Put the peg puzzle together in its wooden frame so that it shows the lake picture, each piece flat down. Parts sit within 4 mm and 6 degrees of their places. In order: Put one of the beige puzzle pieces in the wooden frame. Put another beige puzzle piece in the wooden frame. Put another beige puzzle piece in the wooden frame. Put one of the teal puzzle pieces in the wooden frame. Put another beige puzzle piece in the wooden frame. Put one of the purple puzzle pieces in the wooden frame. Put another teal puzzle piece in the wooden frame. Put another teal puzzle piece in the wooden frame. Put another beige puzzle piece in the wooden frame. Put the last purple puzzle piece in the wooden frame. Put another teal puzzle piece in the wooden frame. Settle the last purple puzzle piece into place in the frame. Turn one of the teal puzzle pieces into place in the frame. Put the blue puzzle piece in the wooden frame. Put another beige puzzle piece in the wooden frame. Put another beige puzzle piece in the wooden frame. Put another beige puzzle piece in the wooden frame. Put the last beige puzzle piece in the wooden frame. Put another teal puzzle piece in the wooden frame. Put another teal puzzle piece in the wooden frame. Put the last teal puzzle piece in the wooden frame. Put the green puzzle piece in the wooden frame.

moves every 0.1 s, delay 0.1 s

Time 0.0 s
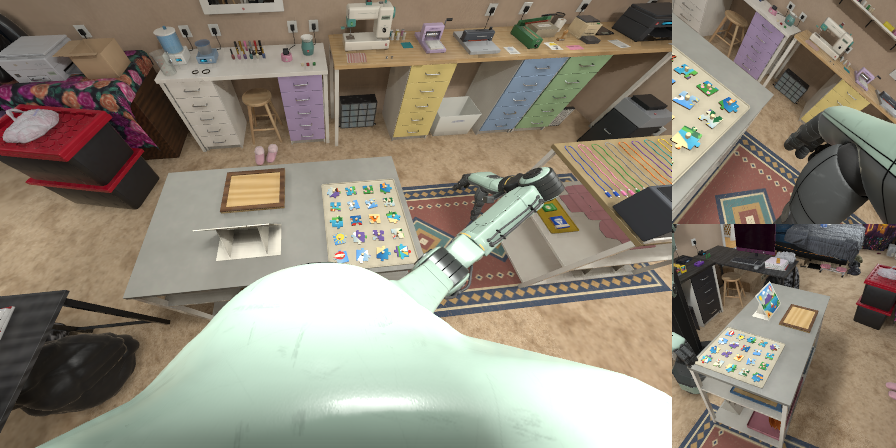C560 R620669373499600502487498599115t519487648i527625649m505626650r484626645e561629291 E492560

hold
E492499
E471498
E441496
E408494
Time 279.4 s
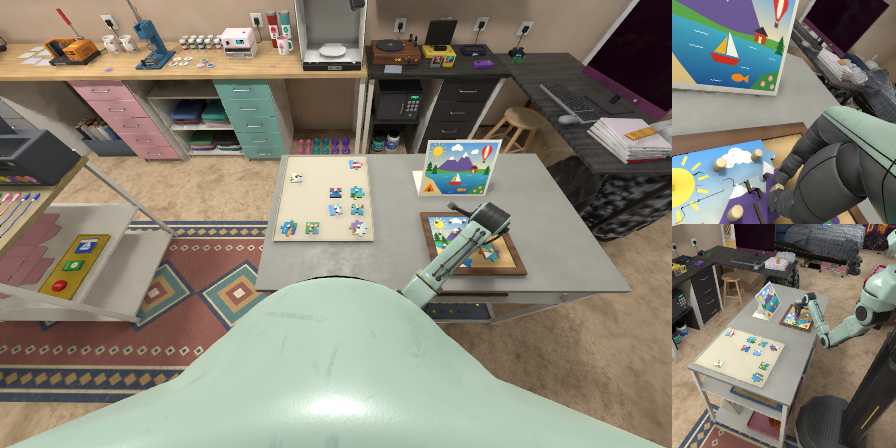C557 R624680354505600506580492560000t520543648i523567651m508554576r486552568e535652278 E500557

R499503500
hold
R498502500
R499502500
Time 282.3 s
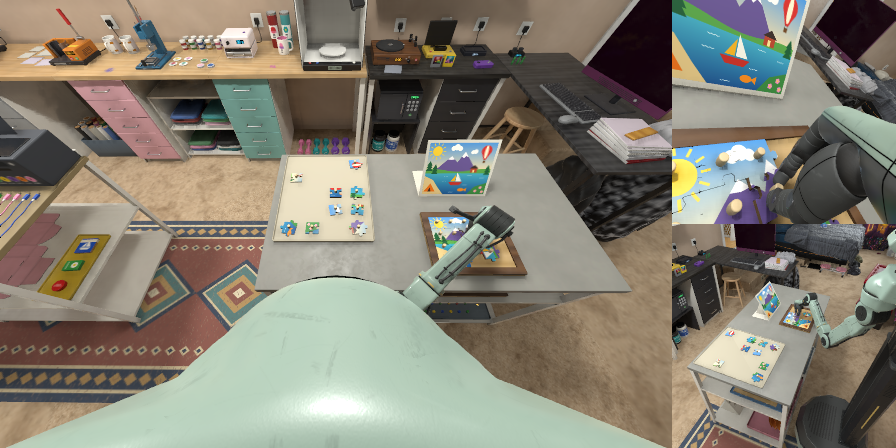C557 R624680354505600506575492566000t521543648i523568651m508554576r486552568e535652277 E500557

hold
R499502500
R499503500
hold
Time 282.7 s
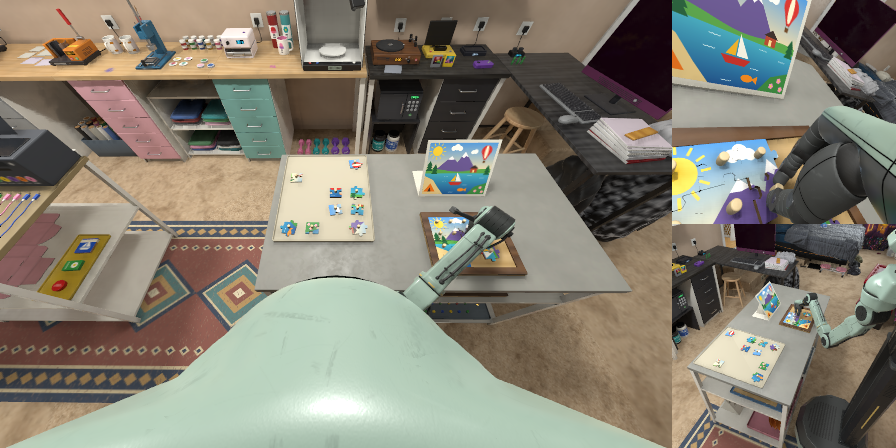C557 R624681354505600507574492566000t521543648i523568651m508554576r486552568e535652277 E500557

R498503500
R498504500
R499500500
hold
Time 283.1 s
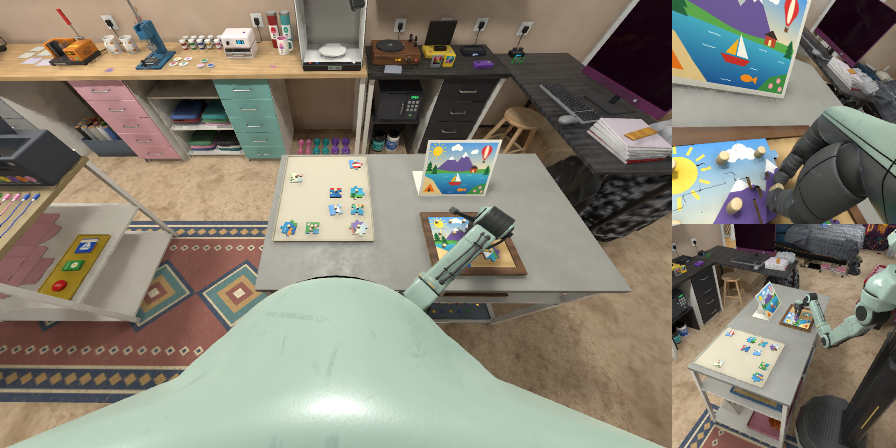C557 R624681354505600507574492566000t521543648i523568651m508554576r486552568e536652277 E500557

R499501501
hold
hold
hold
hold
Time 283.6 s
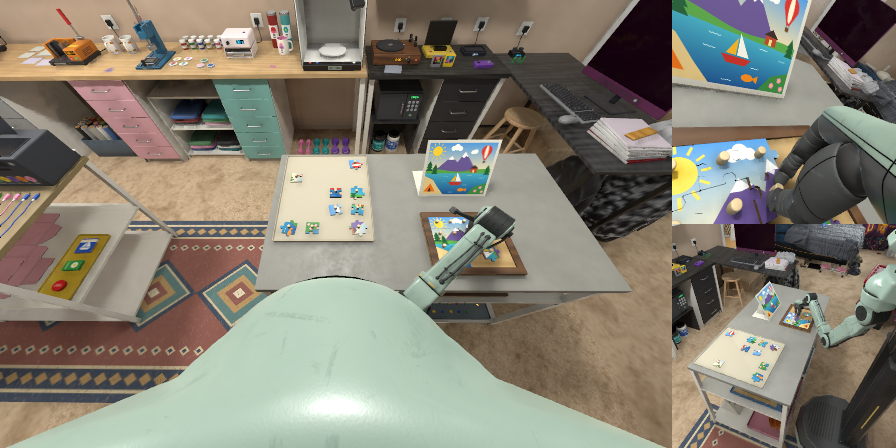C557 R624681354505600506574492567000t521543648i523568651m508554576r486552568e535652277 E500557

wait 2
R498501500
R498502500
hold
R499502500
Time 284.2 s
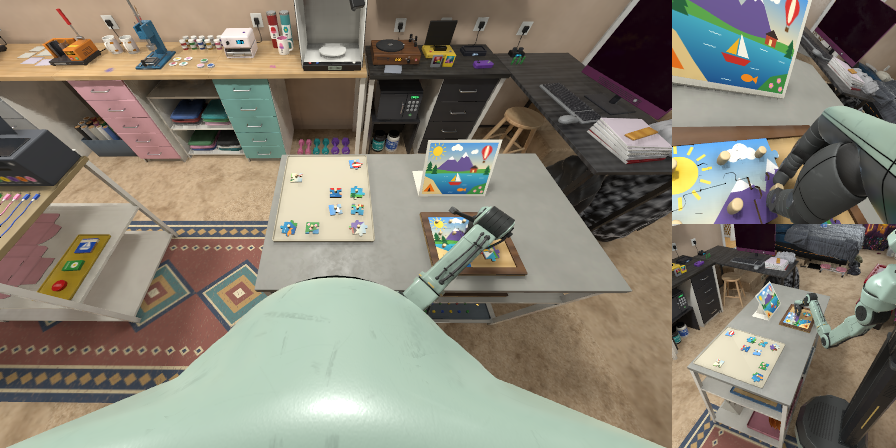C557 R624681354505600506574492566000t521543648i523568651m508554576r486552568e535653277 E500557

R499502500
R499502500
R498502500
hold
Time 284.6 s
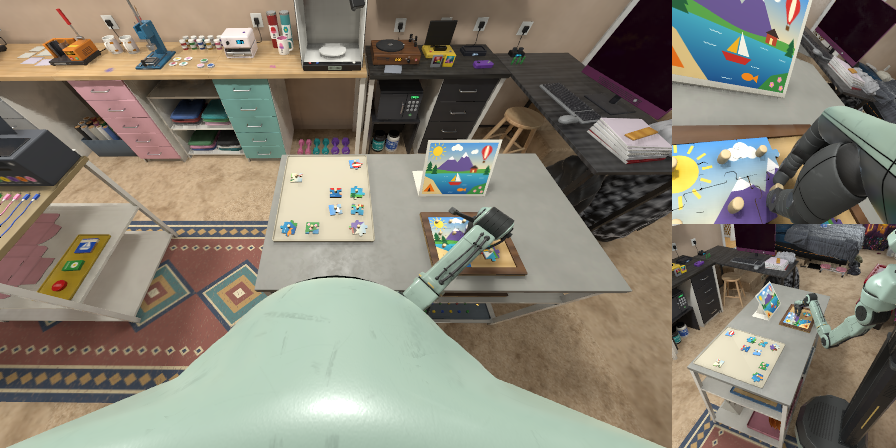C557 R624682354505600506574492566000t521543648i523568651m508554576r486552568e535653277 E500557

R499501501
R499502501
hold
hold
Rt501507498i500492497
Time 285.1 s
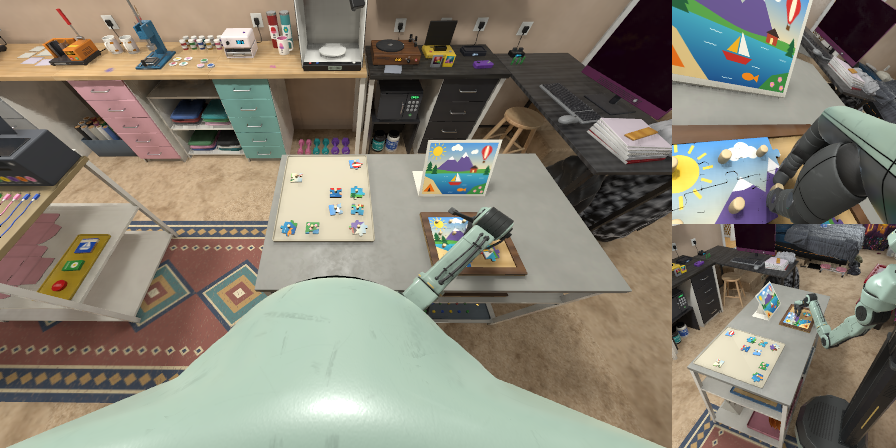C557 R624682355505600506574492567001t520542649i522569651m508554576r486552568e535653277 E500557

Rt500501500i500499500
Rt500499500i500501500
hold
Rt500499500i500501500
Rt500499500
Rt501495500i500504500
Rt500490500i499510499m500499506r500498505
Rt499487500i498509499m500499505r500499506
Rt498487500m500499509r500499506
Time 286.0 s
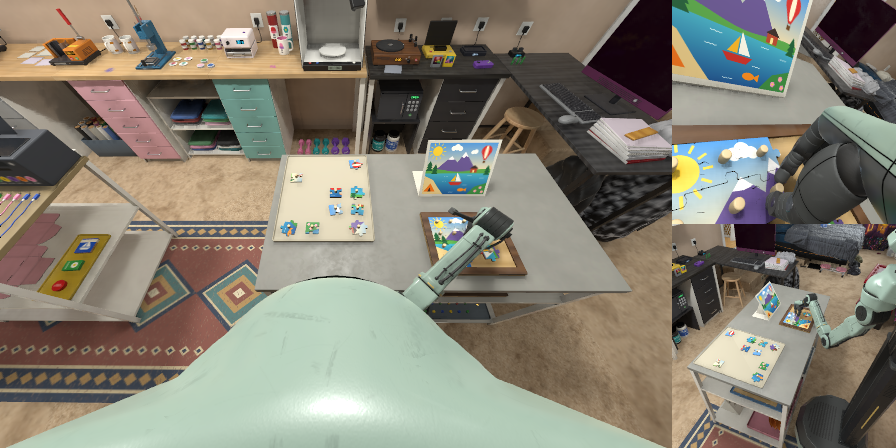C557 R624682355505600506574492566009t521537648i522576650m508553579r486550570e535653277 E500557

Rt499490500m500501505r500499506
Rm500502505r500498505
Rt499496501m500500503r500498504
R499501499m499500502
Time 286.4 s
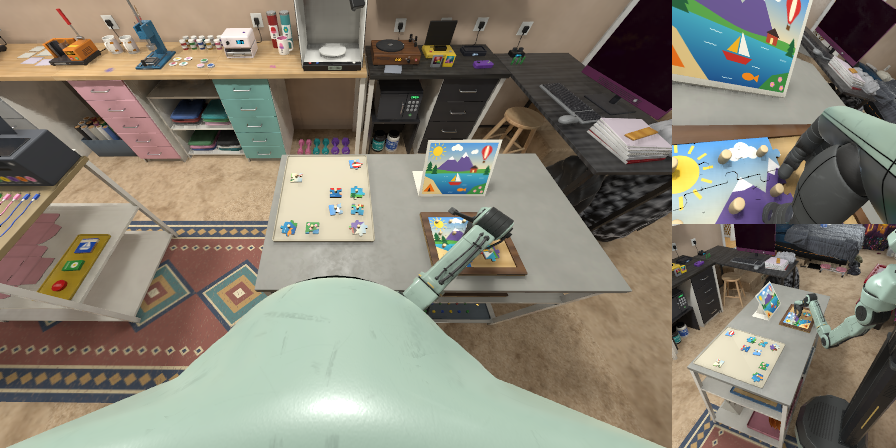C557 R624682355505600506574492566020t520528648i520580650m508554586r486549578e535653277 E500557

Rt499498501m499500502r500500501
Rt499499501m500500502r500500501
R498502500t499500501
Rt499501501m500499501
R499501500m500499501
R499498500t500501500
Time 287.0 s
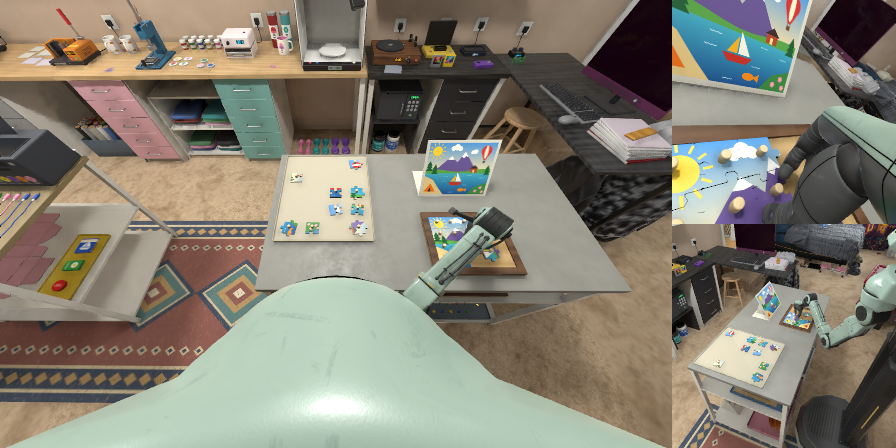C557 R624682354504600506574492566019t519529649i520580650m508553589r486548580e535653277 E500557

R499495500t500502500
R499492500t500503499
R499489500t500503499
R499485500t500503499
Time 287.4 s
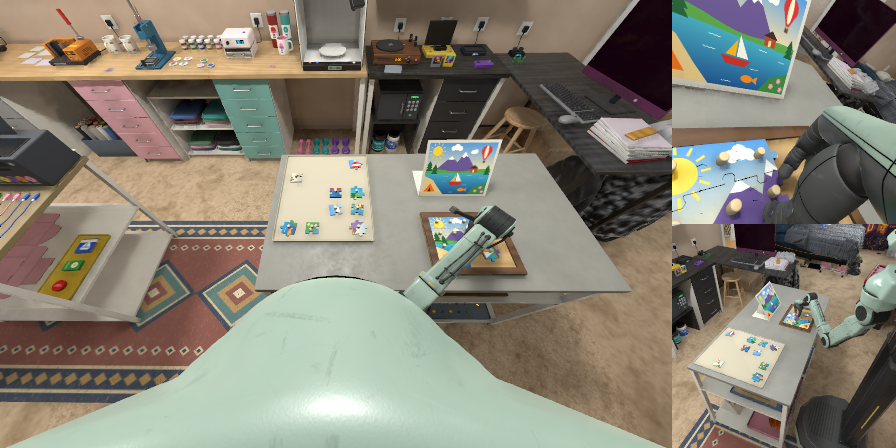C557 R624679354505600506574492566016t519531649i520580650m508552590r486548580e536652277 E500557

R499485500499501500500
R499488500499504500500t500501500
R500491499500509500500
R504495495499513500500
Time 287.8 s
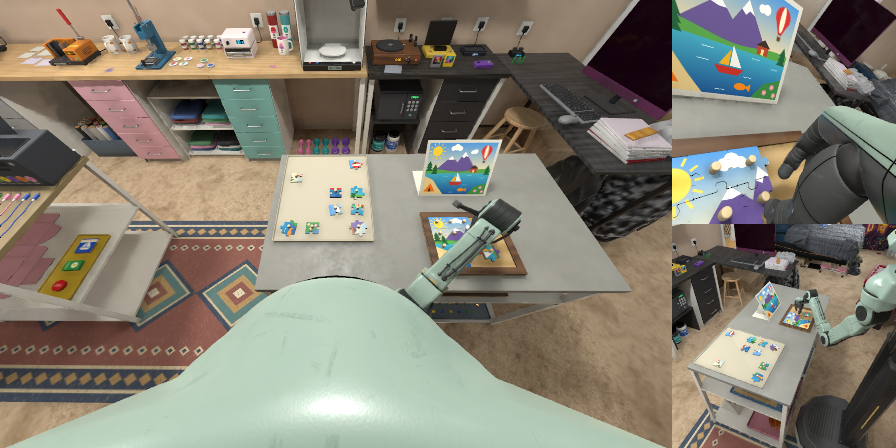C557 R624673354505600506577493563014t519533648i520580650m508552590r486548580e537651279 E500557

R507498491499516501500
R509499488499517501500
R510499486499517501500
R510500486499517500500
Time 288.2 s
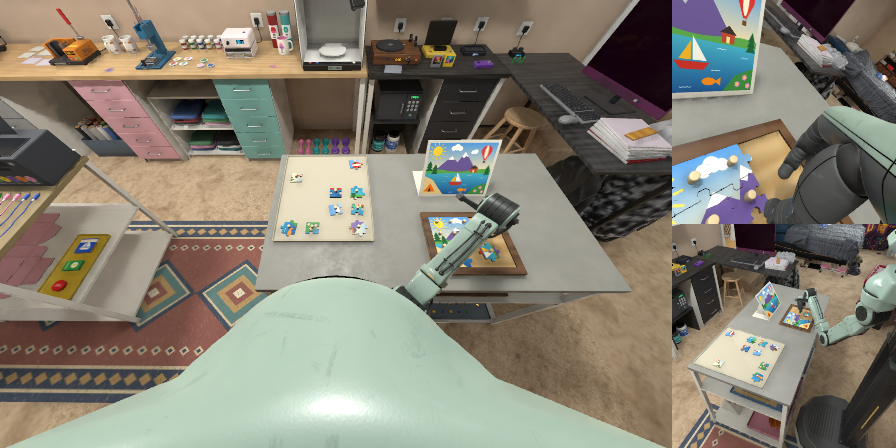C557 R628672349505600504590494543014t519533648i520580650m508552590r486548580e537650281 E500557

R510500487499517500500
R510500487499517501500
R510501487499517501500
R510502486499517500500
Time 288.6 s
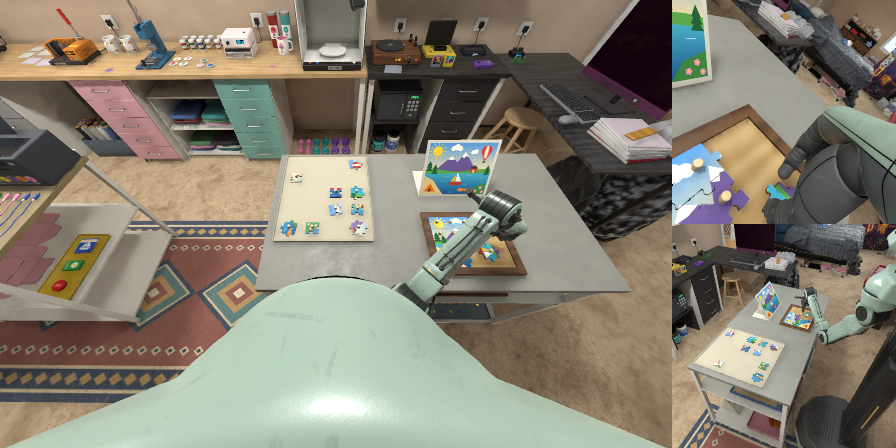C557 R632672342504600502598496517014t519533648i520580650m508552590r486548580e539649282 E500557

R510504486499517500500
R509505488499516501500
R506505491499515501500
R504505494499513500500
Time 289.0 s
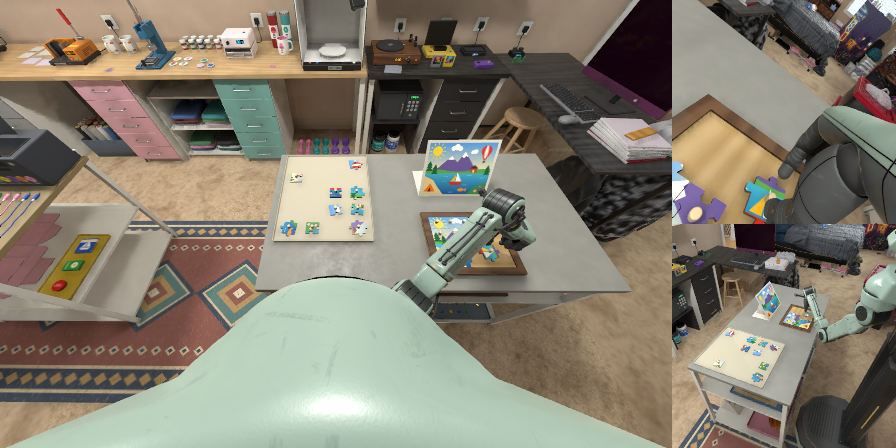C557 R636673336503600501600498492014t519533648i520580650m508552590r486548580e542646284 E500557

R501506496499510500500
R500507498499507500500
R499509499500504500500
R499511500
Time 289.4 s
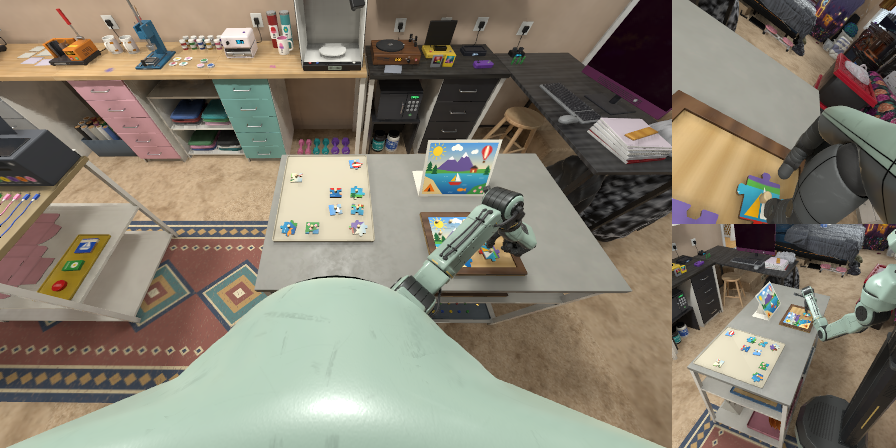C557 R637676334502600499598498478014t519533648i520580650m508552590r486548580e542646285 E500557

R499511500
R499509500
R498507500
R498506500
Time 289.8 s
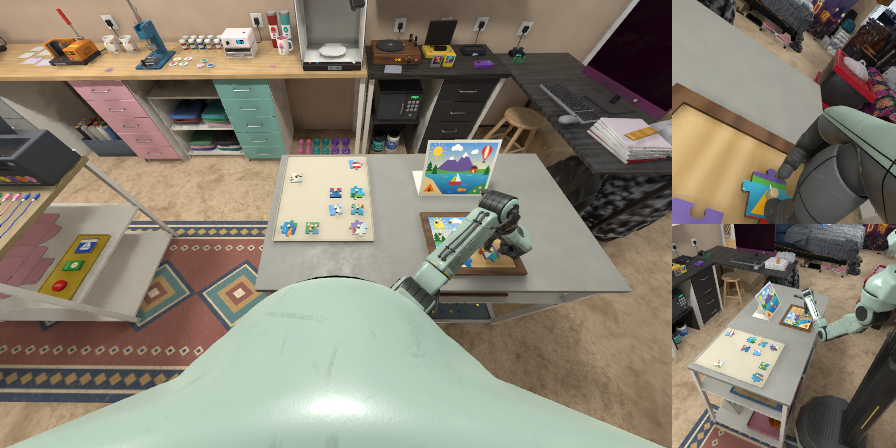C557 R637680334502600500597498478014t519533648i520580650m508552590r486548580e541646285 E500557

R499504500
R499502500
hold
hold
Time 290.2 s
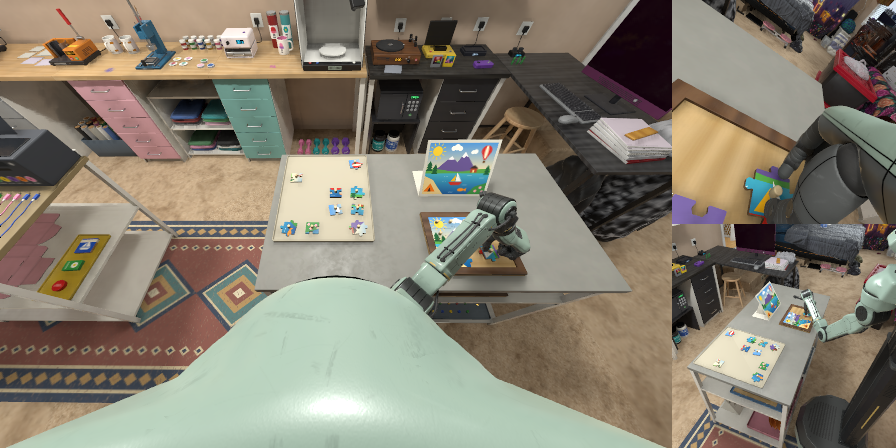C557 R637681334502600500597498478014t519533648i520580650m508552590r486548580e541647284 E500557

R498501500t500502500i500497500
R497502500t500504500i500495500
hold
Rt500504500i501495500
Rt500503500i501495500
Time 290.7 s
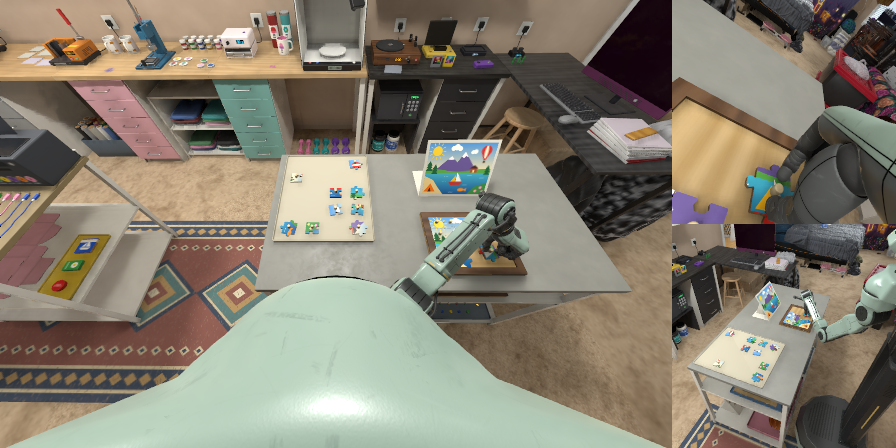C557 R637682334502600500597498478007t520537648i521575650m508552590r486548580e541647284 E500557

Rt500503500i501495500
Rt500503500i500495500
Rt500503500i500495500
R499497500t500504500i501495500
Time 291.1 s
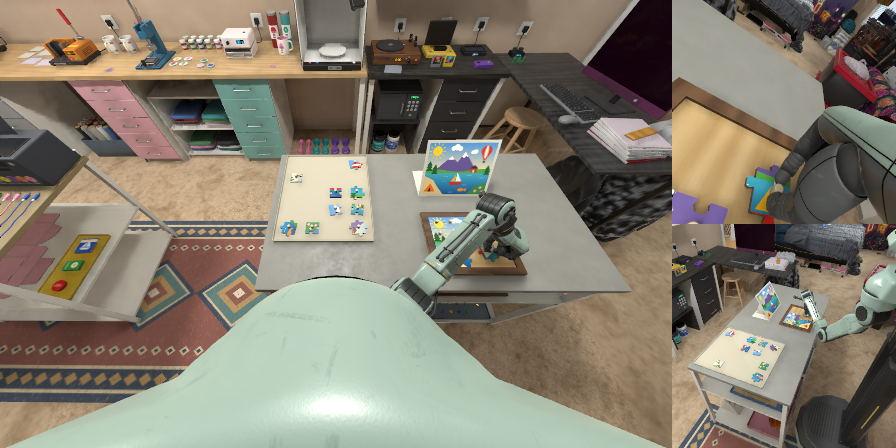C557 R637682334502600500597498478001t520540649i521569651m508552590r486548580e541647284 E500557

R498494500t500501500i500498499
R498492500500498500500t500506498i501494497m500500498r500501498
R499493500500496500500t501510497i502489496m500499496r500500496
R499495500500493500500t501512496i502488496
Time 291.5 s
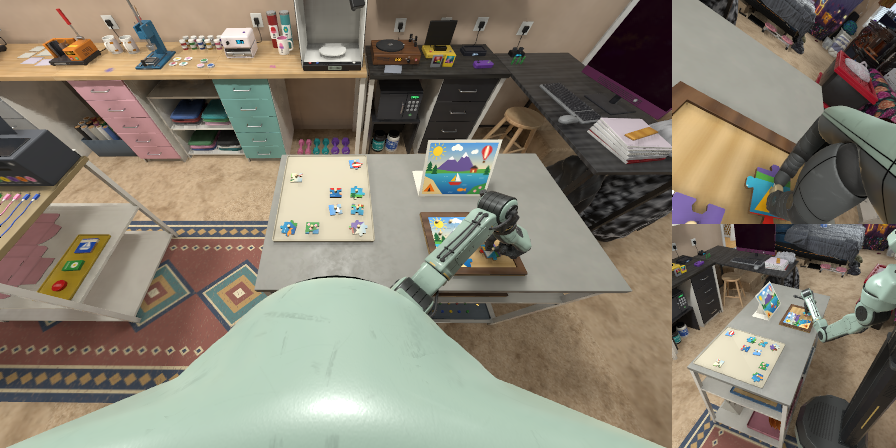C557 R637679334502600500598498481000t520541648i522567650m508552588r486549578e541647284 E500557

R497498501500489500500m500500496r500500496
R495499501500485500500t501512496m500500496r500500497
R494499502500482500500m500500496r500500497
R493499502501482500500m500500496r500501497
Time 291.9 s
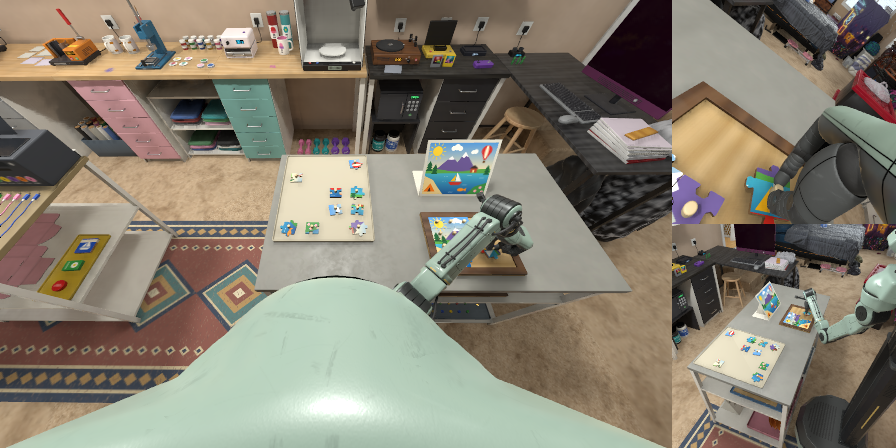C557 R636678335502600500600498502000t520542648i522567650m508552582r486548573e540649281 E500557

R492500502501482501500
R491499503500481500500i502488496m500500496r500501497
R491500503500481500500
R491501503500482500500m500501497r500501497
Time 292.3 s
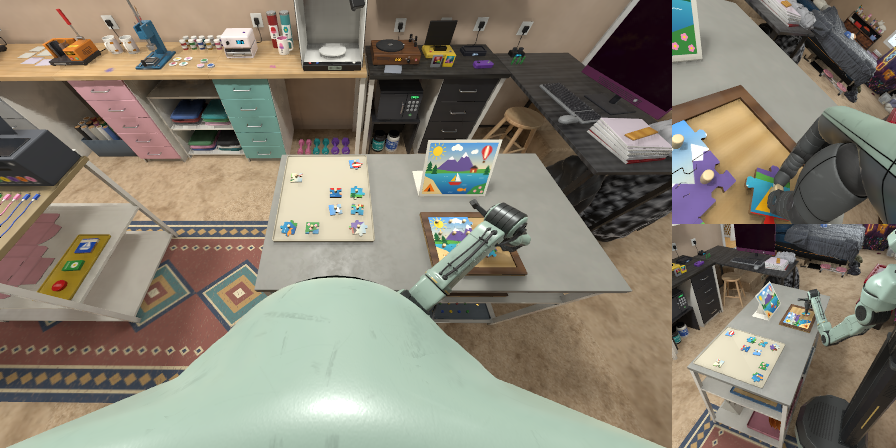C557 R633678337501600500595498530000t520542648i522567650m508552578r486550570e538651277 E500557

R492500504501481500500
R492500503501481501500
R492501502500482501500t502511497m500501499r500501499
R492501503500482500500
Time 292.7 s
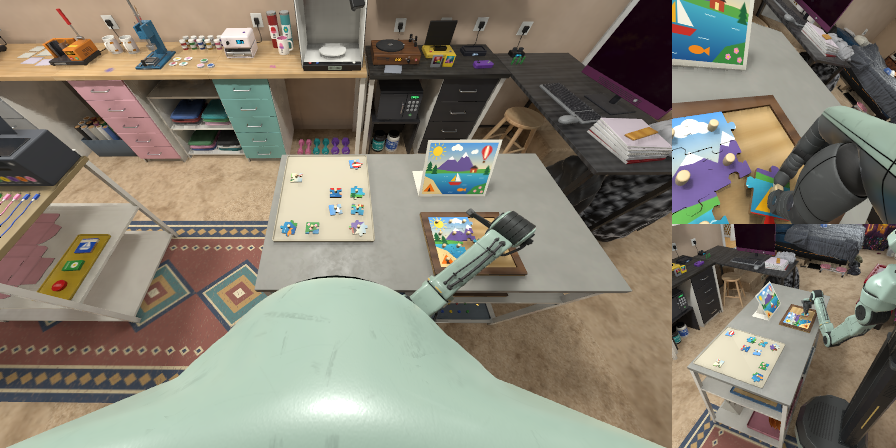C557 R630677339501600501583499556000t520542648i522567650m508553576r486551568e538652274 E500557

R493501502500481500500
R493502502501481500500
R493502502501482501500
R493502502500482501500
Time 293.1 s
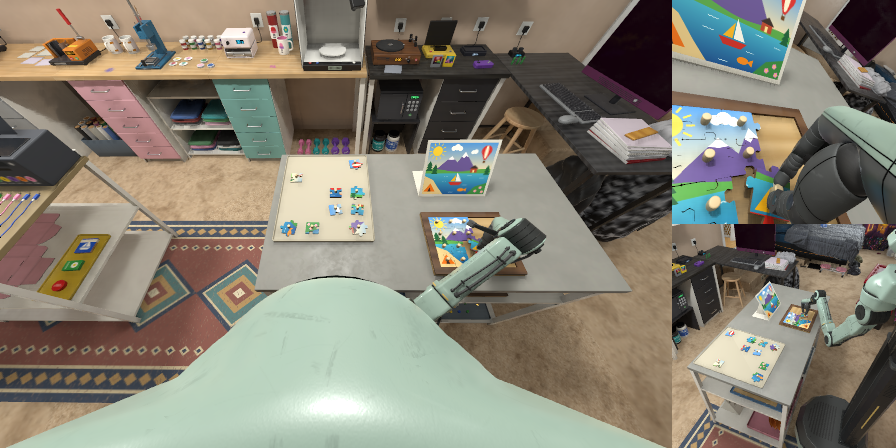C557 R628678341501600501563498577000t520542648i522567650m508554576r486551567e540652272 E500557

R493502503500482500500
R494502502500485500500
R495501501500488500500
R496501502501490501500
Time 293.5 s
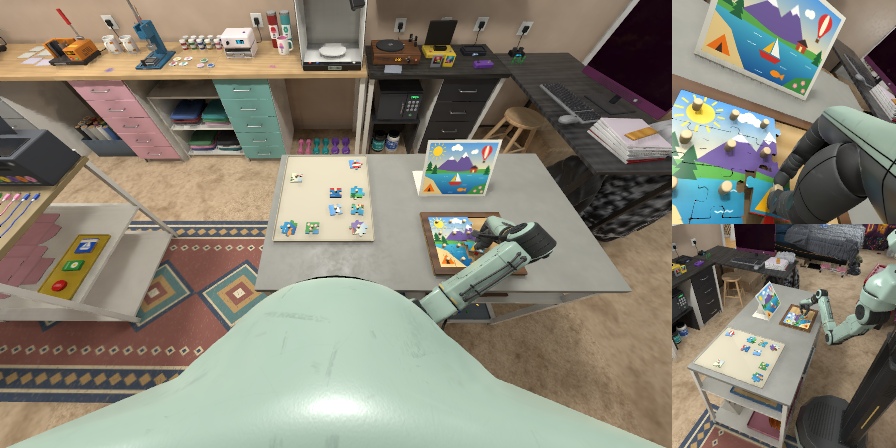C557 R626678342501600501543499590000t520542648i522567650m508554576r486551567e543650272 E500557

R496502502500492501500
R497502501500494500500
R497502500500495500500
R498501500500496500500
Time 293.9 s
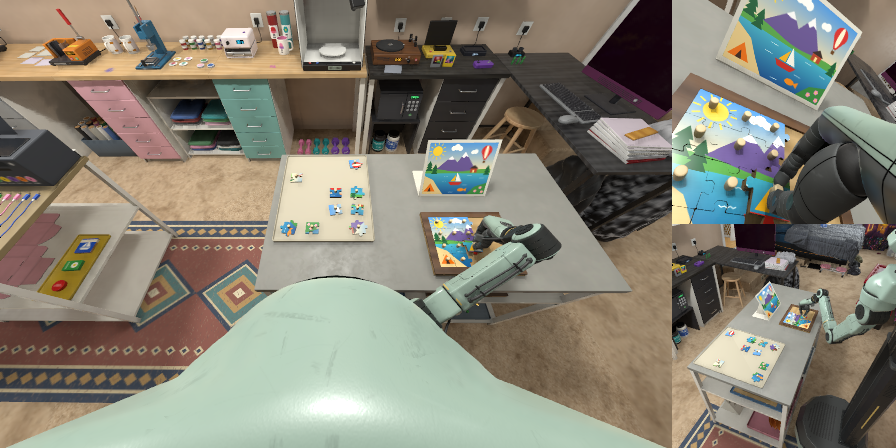C557 R624679343500600502534499594000t520542648i522567650m508554576r486551567e544650272 E500557

R498500500500497500500
hold
R498501501500499500500
R498501501500499500500
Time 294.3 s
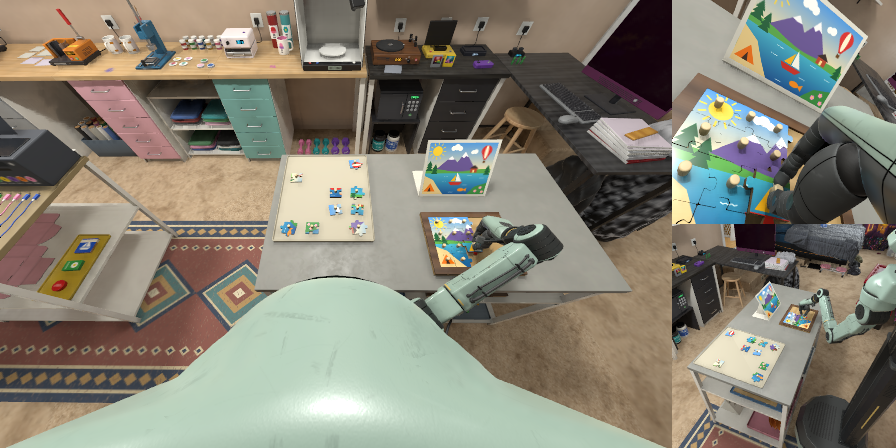C557 R624679343500600502531499595000t520542648i522567650m508554576r486551567e545649272 E500557

R499500500
hold
hold
R498501500501500500500
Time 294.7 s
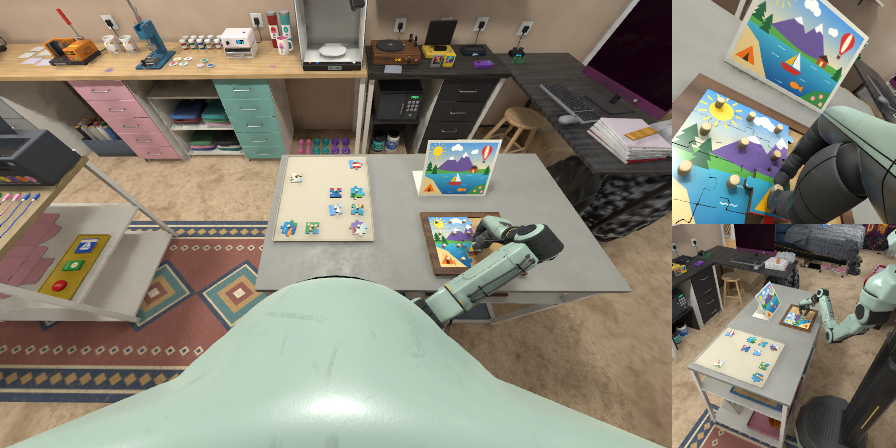C557 R624679343500600502530499595000t520542648i522567650m508554576r486551567e545649272 E500557

hold
R499502500501499499500
R500502500502499499500
R499502500502500500500
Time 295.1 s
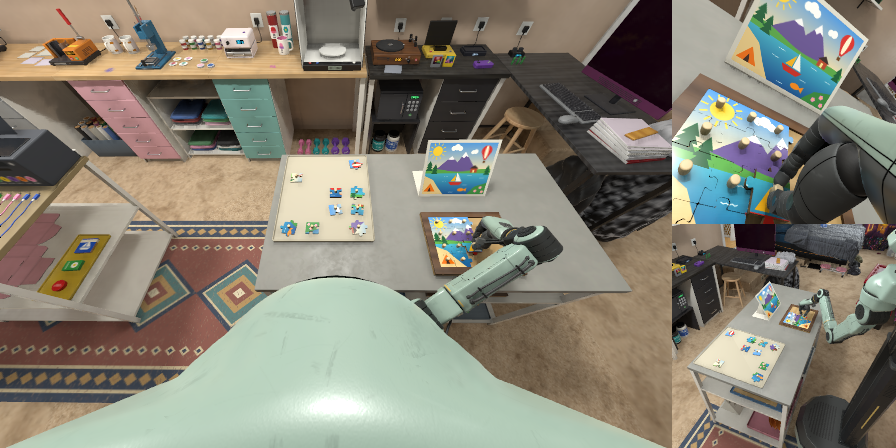C557 R624680343500600504529496596000t520542648i522567650m508554576r486551567e545650271 E500557

hold
R499501500501500500500
R499501500
hold
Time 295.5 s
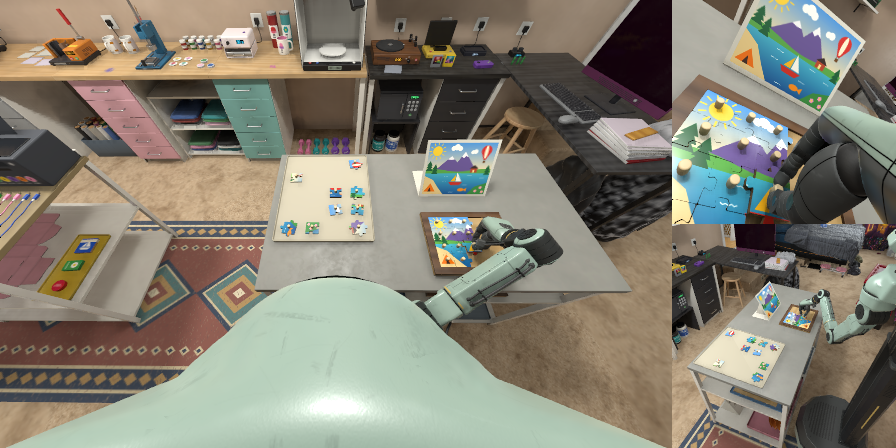C557 R624680343500600505530495595000t520542648i522567650m508554576r486551567e544650271 E500557

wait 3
R499501500500499500500
hold
R499502500
hold
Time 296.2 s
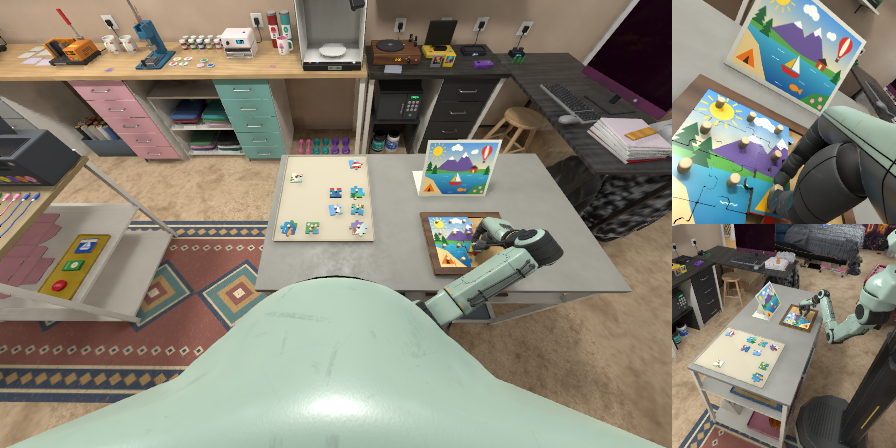C557 R624680343500600506529495596000t520542648i522567650m508554576r486551567e545650271 E500557

R498502500
R498502500
R498503500
R499503500
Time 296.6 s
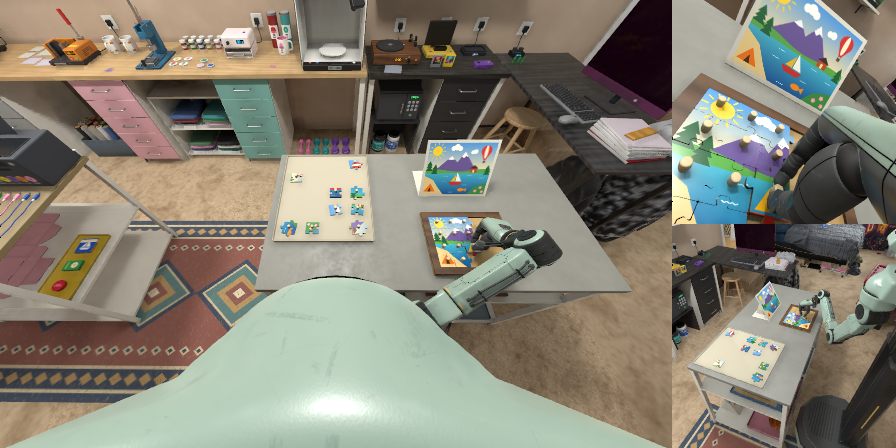C557 R624681343500600506529495596000t520542648i522567650m508554576r486551567e544650271 E500557

R499502500
R499501500
R499502500
hold
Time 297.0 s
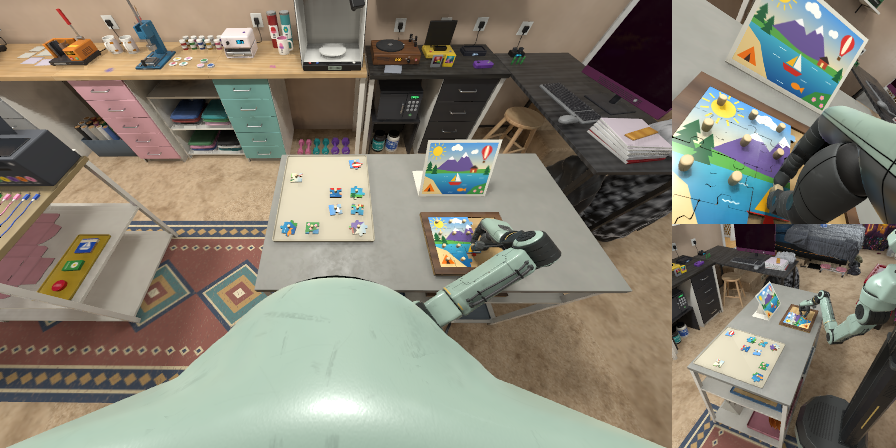C557 R624682343500600506529495596000t520542648i522567650m508554576r486551567e544650271 E500557

R498502500
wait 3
Rt501506498i501494498
Rt500499500i500499500
R498502501i500501500
hold
Rt500499500i500501500
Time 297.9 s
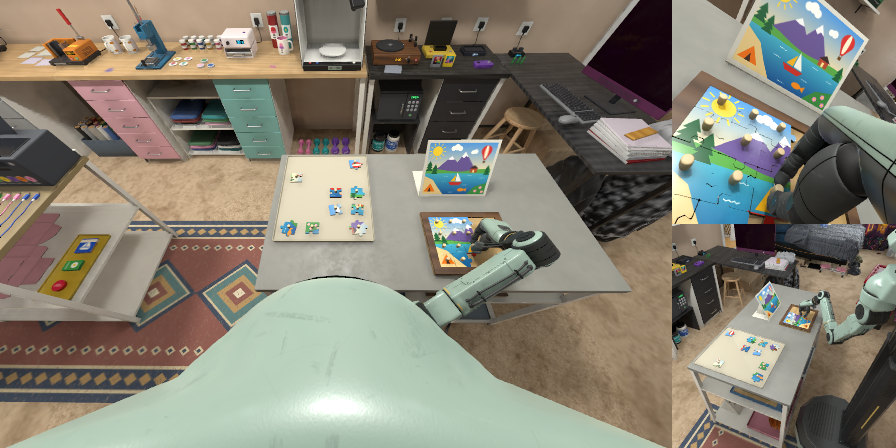C557 R624682344500600506529495596002t520540648i522568650m508554576r486551567e544650271 E500557

Ri500501500
Rt500495500i499506500m500500501r500500501
Rt500490500i498510500m500501504r500498506
Rt500489500m500499508r500499506
Rt500491500i499505500m500496507r500499506
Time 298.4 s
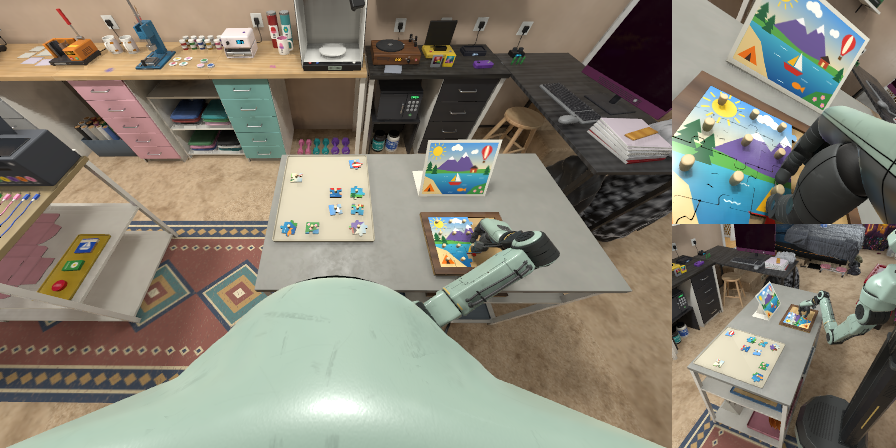C557 R624682344500600505529495596012t519534648i521576650m508554579r486550571e544650271 E500557

Rt500494501i500502500m500499507r500499506
Rt500498501m500500506r500499506
Rt500502501r500499504
Rt500503500
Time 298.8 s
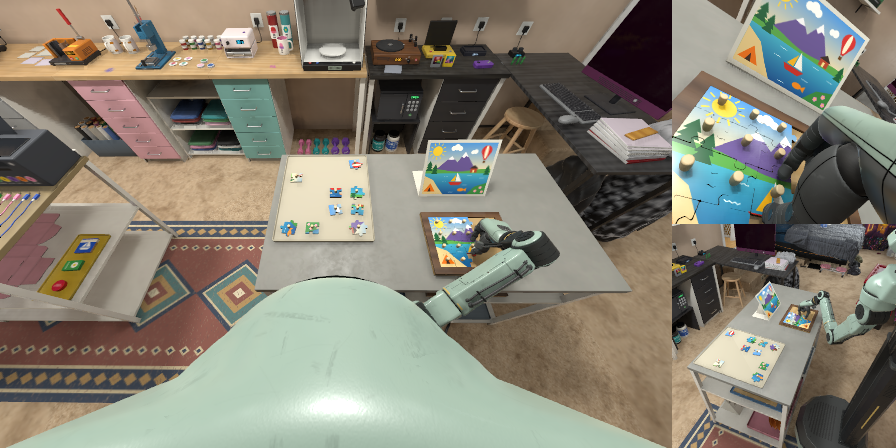C557 R624682344500600505529495596019t519528649i521579650m508552588r486549578e544650271 E500557

R499501500t500504500
hold
Rt500503500
R499500500
R499499500
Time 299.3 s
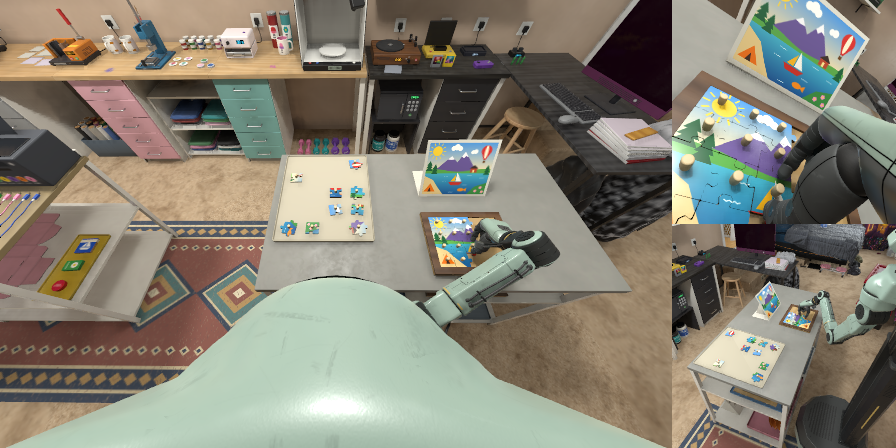C557 R624682344500600505529495596015t519532649i521579650m508552589r486548579e544650271 E500557

R499497501t500501499
R499494501
R499491500
R499489499
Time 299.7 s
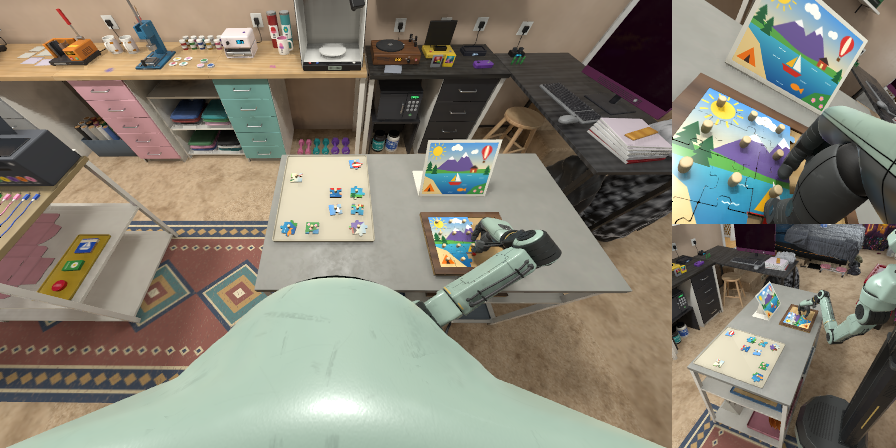C557 R624680344500600506529495596014t520533648i521579650m508552589r486548579e545650271 E500557

R499485500t500500501
R494484502500501499500
R485488504500503500500
R473493506499505500500
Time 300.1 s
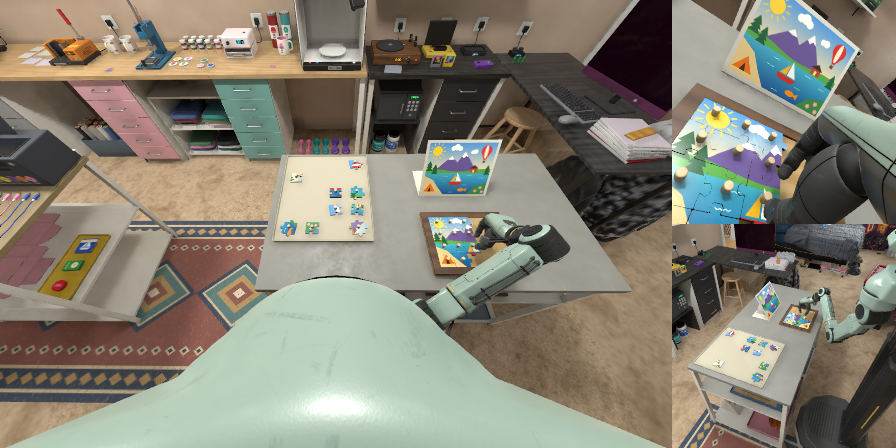C557 R622674344501600506530494595014t520533649i521579650m508552589r486548579e544650272 E500557

R462495509499505500500
R454498512499504500500
R451500512500504500500
R451501513500503500500
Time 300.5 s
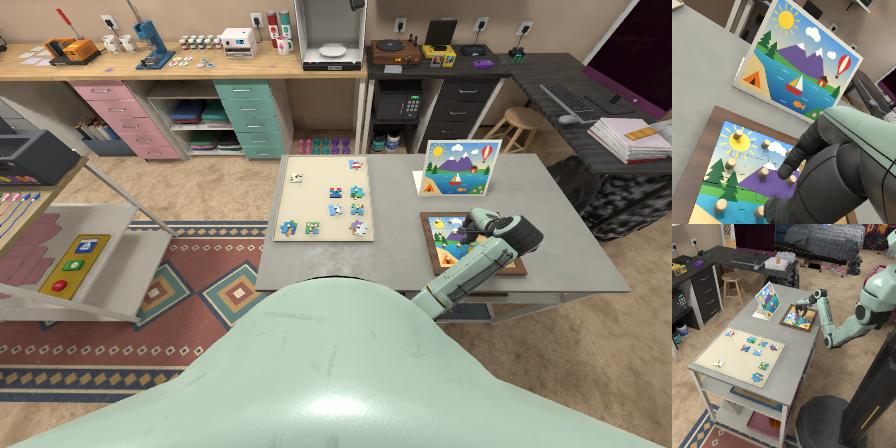C557 R606672348501600505537495593014t520533649i521579650m508552589r486548579e532656271 E500557

R451501513499503501500
R451501514499503501500
R451501514500503501500
R452501514500503500500
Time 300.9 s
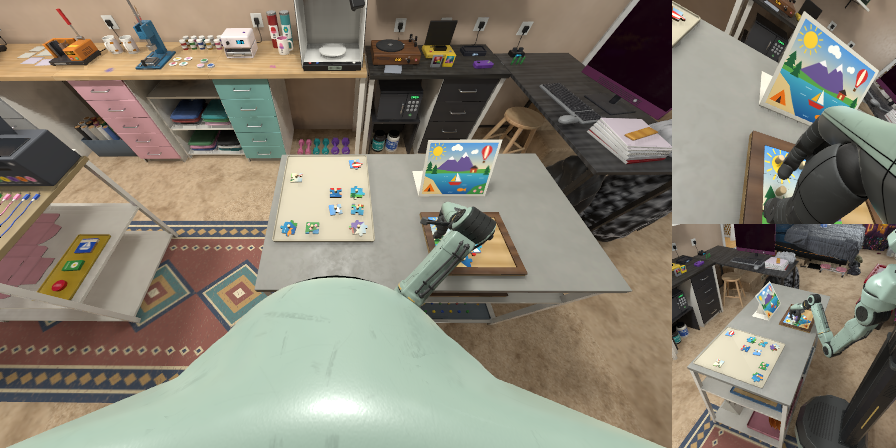C557 R585672353501600505542495591014t520533649i521579650m508552589r486548579e519660270 E500557

R452501515499503500500
R452501516499503501500
R452502518500503501500
R453501520500503500500
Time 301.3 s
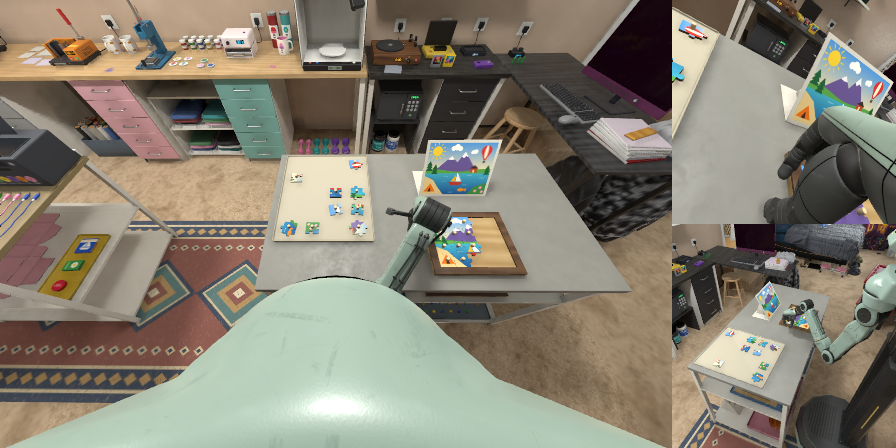C557 R564672360501600504547496588014t520533649i521579650m508552589r486548579e511662269 E500557

R455501523500503500500
R457502526500504501500
R459502528499504501500
R460501530499503500500
